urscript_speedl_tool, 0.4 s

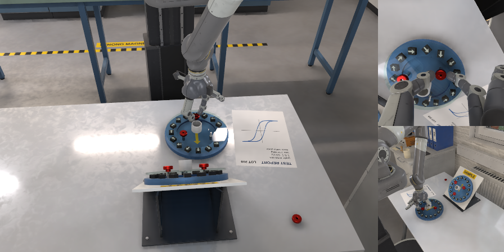R 31 801 917, 0 100 -1, 64 0 77, 26, tips 0 -26 176, 30 122 159, 0 23 178, -30 125 157. Base. Camera 1600, 0 69 73, 100 -1 0

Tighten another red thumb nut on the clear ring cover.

speedl(in_tool([0.000, 0.000, 0.000, 0.00, 0.00, 0.03]), a=5)
rq_move(245)
set_thumb([0.000, 0.030, -0.012])
set_index([0.000, -0.026, 0.021])
set_middle([0.000, -0.046, -0.019])
set_ring([0.000, -0.021, 0.016])
set_base([0.000, 0.000, 0.000])
